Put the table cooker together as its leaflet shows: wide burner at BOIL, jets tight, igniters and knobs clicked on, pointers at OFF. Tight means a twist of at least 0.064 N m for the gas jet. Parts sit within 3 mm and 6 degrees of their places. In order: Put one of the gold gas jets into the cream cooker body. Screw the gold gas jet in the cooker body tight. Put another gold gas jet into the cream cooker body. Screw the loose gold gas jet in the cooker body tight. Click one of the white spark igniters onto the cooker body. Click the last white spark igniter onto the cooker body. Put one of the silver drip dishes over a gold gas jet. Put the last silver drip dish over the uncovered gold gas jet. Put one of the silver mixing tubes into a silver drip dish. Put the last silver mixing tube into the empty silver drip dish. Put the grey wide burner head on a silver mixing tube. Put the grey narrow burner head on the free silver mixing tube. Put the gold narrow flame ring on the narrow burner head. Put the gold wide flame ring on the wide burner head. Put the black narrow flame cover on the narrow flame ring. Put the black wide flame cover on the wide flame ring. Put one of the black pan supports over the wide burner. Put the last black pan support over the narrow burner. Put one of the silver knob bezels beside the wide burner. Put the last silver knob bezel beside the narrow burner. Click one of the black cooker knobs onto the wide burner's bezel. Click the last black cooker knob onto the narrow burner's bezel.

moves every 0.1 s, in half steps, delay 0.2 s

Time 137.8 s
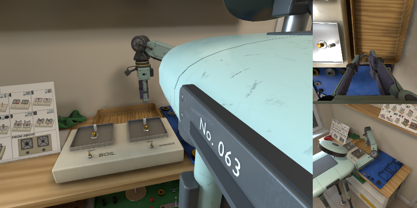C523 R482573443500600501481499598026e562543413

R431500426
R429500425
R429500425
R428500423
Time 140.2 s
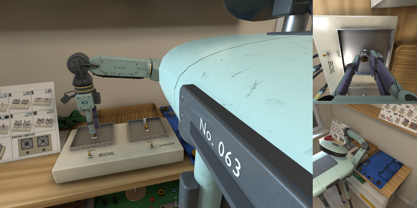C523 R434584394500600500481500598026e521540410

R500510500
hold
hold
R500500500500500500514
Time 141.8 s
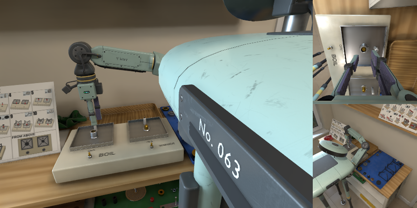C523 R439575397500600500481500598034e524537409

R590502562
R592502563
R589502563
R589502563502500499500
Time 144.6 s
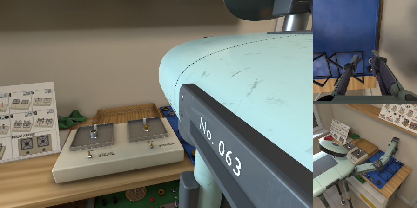C523 R570579489498600508481492598034e594548401

R543558538
R516566520
R500556510
R496540505
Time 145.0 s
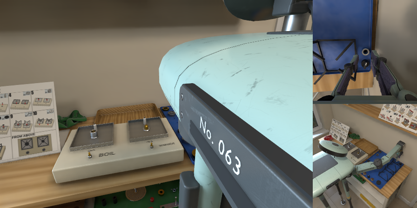C523 R582590498498600508481492598034e588553407

R497518502
hold
hold
R500508500
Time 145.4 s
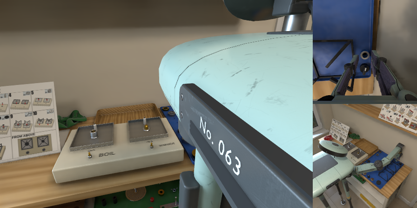C523 R582597499498600509481491598034e590557407

R500518500
R499526503
R499526503
R499526503
R499522503
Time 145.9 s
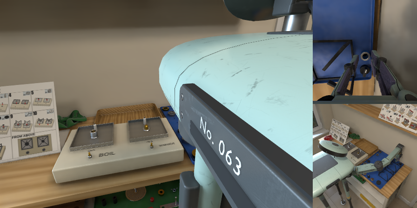C523 R582600499498600509481491598034e591559406

R498514501
hold
hold
R500504500500500500489
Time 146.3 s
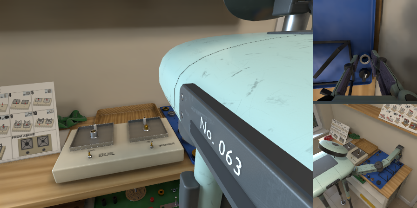C523 R582604500498600509481491598034e592561406

hold
hold
R500504500497500499500
hold
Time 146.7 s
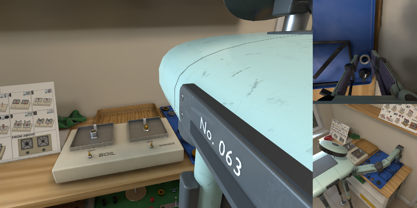C523 R582604500498600510481490598029e592561406

hold
R502504499500500500496
hold
hold
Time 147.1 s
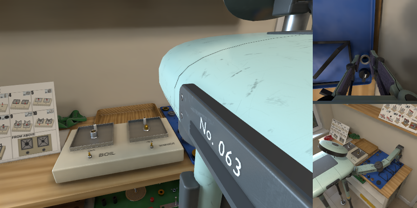C523 R582604500498600509481491598026e592561407

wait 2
R502490499
R501474497
R499446496
R500426493
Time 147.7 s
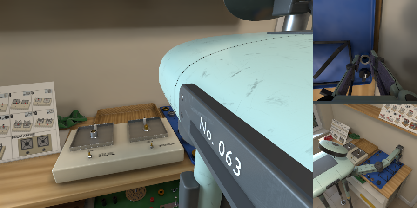C523 R582603500498600509481491598026e592561406

R496408491
R489404483497500499500
R467424462494500499500
R444452439492500498500
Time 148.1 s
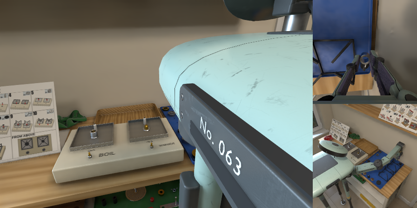C523 R582589499498600509481491598026e588553406

R431468426491500497500
R425472425490500500500
R425478425490500500500
R427484424491502501500
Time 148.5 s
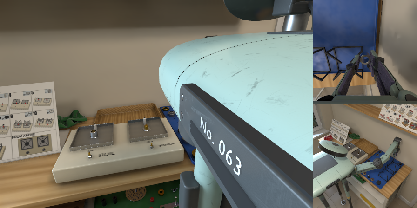C523 R571576488500600505481495598026e591547402

R424492424
R421498423
R421502423
R421504423
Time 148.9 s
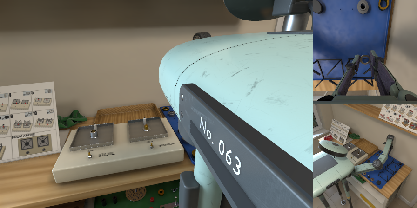C523 R555573472501600501481499598026e596544398

R421502423
R422502425
R421500423
R424500424
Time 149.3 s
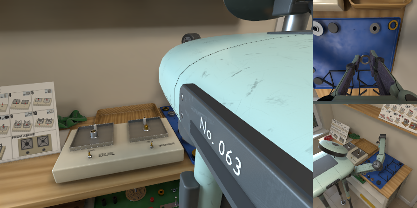C523 R539573456501600501481499598026e598543395

R424500424
R423502422
R420502421
R421500423
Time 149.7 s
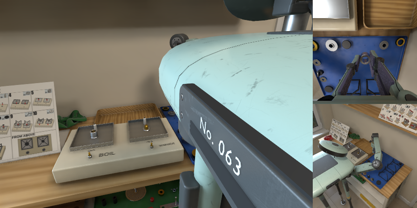C523 R523573440500600501482499598026e596540395

R421500423
R422500425
R421502423e450498529
R422504425e444510538
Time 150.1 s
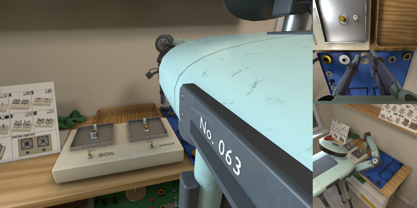C523 R507573424500600501482500598026e590535397

R433516434e448506530
R447526447e459502521
R465530466e470518523
R479528480e478534527
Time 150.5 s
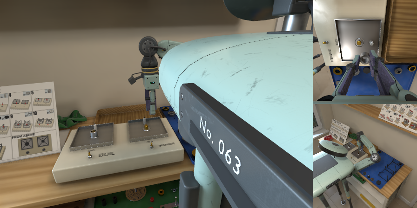C523 R491574409500600500482500598026e578534403

R490518492e489528520
Re496512508
hold
hold
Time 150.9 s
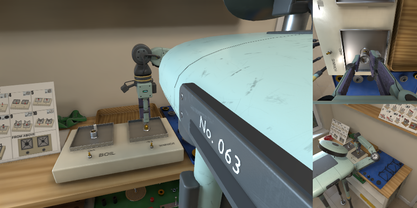C523 R486580404500600500482500598026e574539408

R500506500
R500512500
R500516500
R500516500
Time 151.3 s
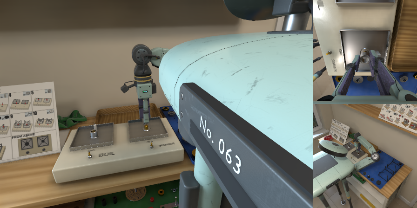C523 R486580403500600500482500598026e574539408

R500514500
R500514500
R500514500
R500514500
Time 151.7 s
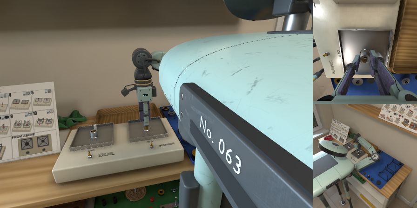C523 R486583404500600500482500598026e574541408

R500514500
R500514500
R500508500
hold
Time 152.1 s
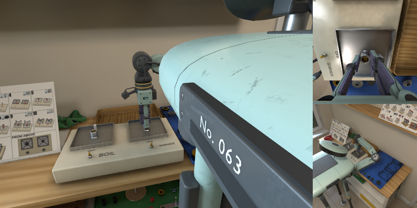C523 R486586403500600500482500598026e574542409

R500502500
hold
R500502500500500500515
R500502500500500500508
hold
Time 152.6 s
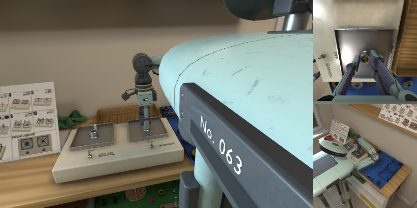C523 R486587404500600500482500598026e575543409

hold
R500498500
R500486500
R502472499500500500530
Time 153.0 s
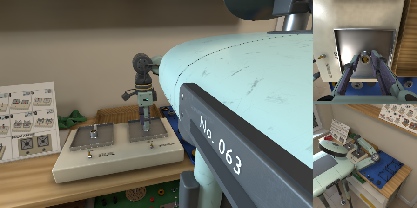C523 R486587404500600500482500598034e575543409

R512456499
R526450499
R554462497
R580482496
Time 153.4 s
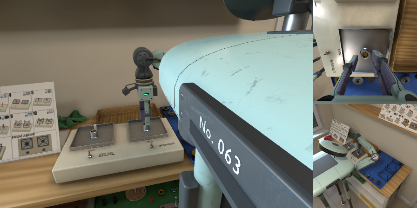C523 R487581403500600500482500598042e575540408

R593496497
R595502498
R593504497e583516448
R593506497e583504434
